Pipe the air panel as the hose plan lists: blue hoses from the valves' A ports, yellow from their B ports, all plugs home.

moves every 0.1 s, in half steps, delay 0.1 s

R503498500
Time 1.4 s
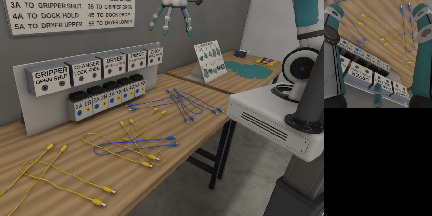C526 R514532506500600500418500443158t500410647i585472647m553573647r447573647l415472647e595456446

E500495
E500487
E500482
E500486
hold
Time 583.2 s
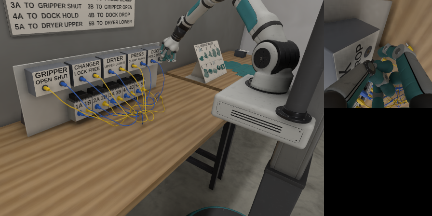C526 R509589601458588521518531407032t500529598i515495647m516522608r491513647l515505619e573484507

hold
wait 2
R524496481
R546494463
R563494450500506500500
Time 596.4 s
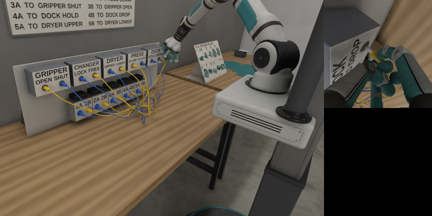C526 R511589600454588512535531412030t500529598i510497645m516522608r488506645l515505619e574486509

R497496502
R498498501
hold
R502498499
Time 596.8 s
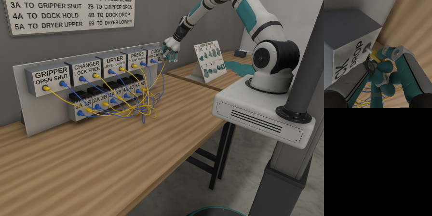C526 R510589600454588512535531412030t500529598i510497645m516522608r488506645l515505619e574486509

hold
hold
R500498500
R499498503
R499496503500508500500
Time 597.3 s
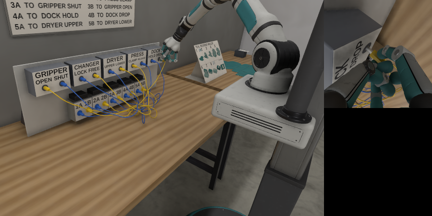C526 R510589601454588512535531412030t500529598i510497645m516522608r488507645l515505619e574487510

R501496502500516500500
R501496502500520500500
R501496502500520500500
R503496501500514500500
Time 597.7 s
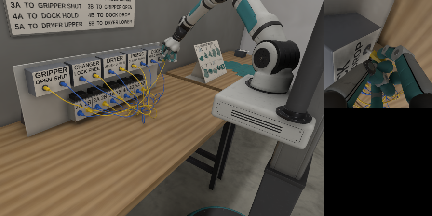C526 R510589601455588517525531408030t500529598i510496645m516522608r489508646l515505619e573485508

R503498501
hold
hold
Ri482507487r515486487
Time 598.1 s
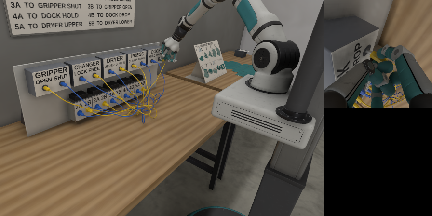C526 R510589601456588519521530407030t500529598i510496645m516522608r490508646l515505619e573484507

hold
hold
hold
hold
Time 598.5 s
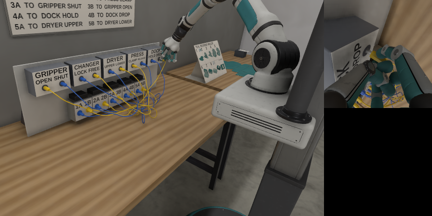C526 R510589601456588519521530407030t500529598i510495645m516522608r490508646l515505619e573484507

hold
Ri482508487
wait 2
R498498504
R494498506
R491496508
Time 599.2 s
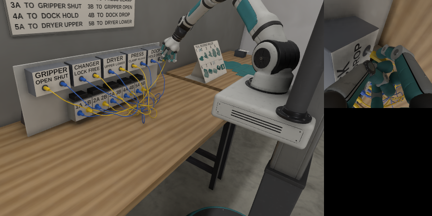C526 R510589601456588519521530407030t500529598i510495645m516522608r490509646l515505619e573485508

R487496510
R489496509
R491496505
hold
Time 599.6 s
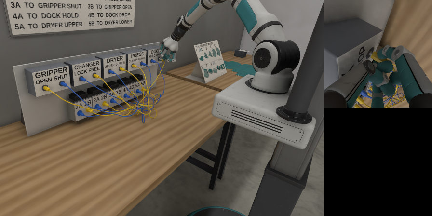C526 R508589602456588518522530407031t500529598i511497645m516522608r491511646l515505619e572486509

hold
R500500500
R505500497
R503500498
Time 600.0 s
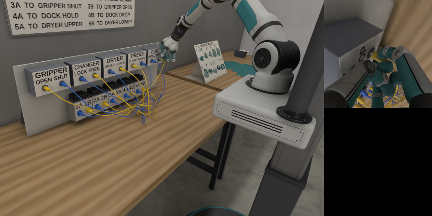C526 R509589602456588519521530407031t500529598i510496645m516522608r490510646l515505619e573486508

hold
hold
Ri499501497r503499496
Ri510497500r494508500
hold
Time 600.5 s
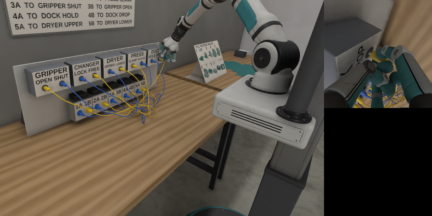C526 R509589602456588519521530407031t500529598i511495644m516522608r489510645l515505619e573486508

Ri510497500r494508499
Ri507498501r498505501
Ri502500502r502501501
Rr503499502
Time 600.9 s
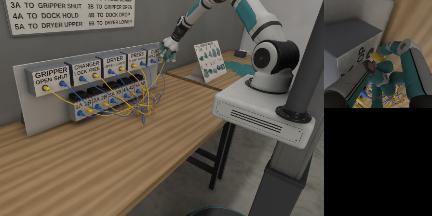C526 R509589602456588519521531407038t500529598i521492644m516522608r484518645l515505619e573486508

Ri498501501r503498501
Rr502499501
Ri499501500r502499500
hold
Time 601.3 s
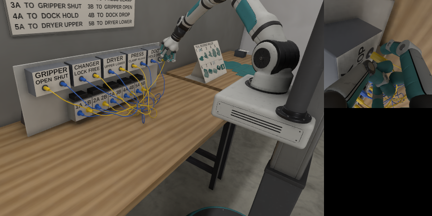C526 R509589602456588519521531407035t500529599i520493646m516522608r488516647l515505619e573486508

hold
R510500489503502501500
R521500480504504502500
R523500479505504504500
R520500483505502504500
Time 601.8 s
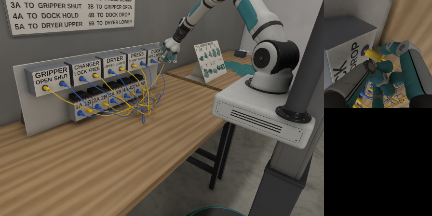C526 R512589599455587522519533408035t500529598i520493646m516522608r488516647l515505619e574482506

R513502490
hold
hold
hold
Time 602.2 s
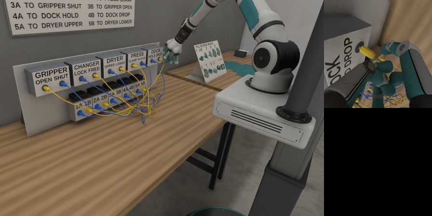C526 R513590598455586523518534408035t500529599i520493646m516522608r488516647l515505619e575481505

Ri490503500r506492500
Ri487504497r508489496
Ri486505495r509488494
Ri484505492r510486491
hold
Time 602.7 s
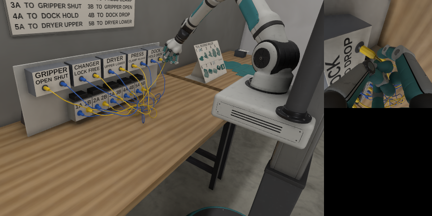C526 R513590598455586523518534408028t500529598i507497644m516522608r494507644l515505619e575481505

hold
R502496499
hold
hold
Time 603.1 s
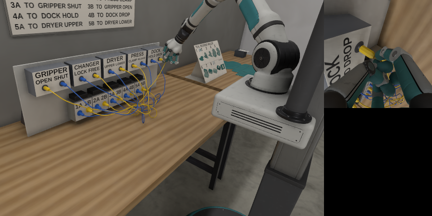C526 R513590598455586523518534408027t500529598i506496644m516522608r494507645l515505619e575481505

hold
R496496505
R490496511
R487494513i491504494
R482494513i486504490r506490493
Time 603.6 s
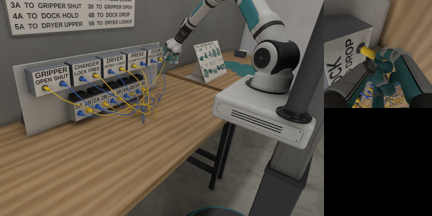C526 R512590600455586522518534408028t500529598i508499645m516522608r496509645l515505619e575482506

R480494514i481503486
R479494515r505481488
R480492514r505479488
R482492513
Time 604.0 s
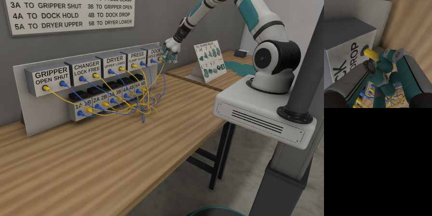C526 R510589601455587522519533408029t500529598i509502644m516522608r498512645l515505619e574484507

R487494513
hold
R487498510
R486498508
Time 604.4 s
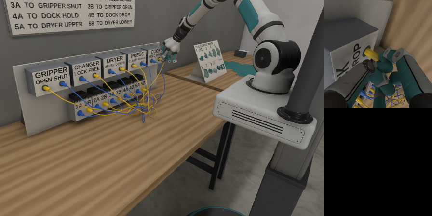C526 R510589601455587522519533407030t500528598i510502644m516522608r498512645l515505618e573484507

R495498503
R502498496
R506500494
R509498495
